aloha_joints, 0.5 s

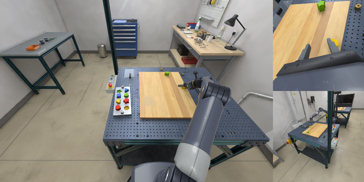R joints 32 69 40 54 56 93, 752 -254 91, 67 37 -64, 48 -88 -1, 59. Torso joints 480. Base. Head 0 43. Camera 25 152 691, 73 0 -68, 0 -100 0
[0.557, 1.206, 0.697, 0.947, 0.975, 1.632, 0.54, 0.480, 0.000, 0.000, 0.000, 0.001, 0.750]

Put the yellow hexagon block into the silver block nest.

[0.630, 1.364, 0.379, 0.893, 1.112, 1.736, 0.54, 0.480, 0.000, 0.000, 0.000, 0.001, 0.750]
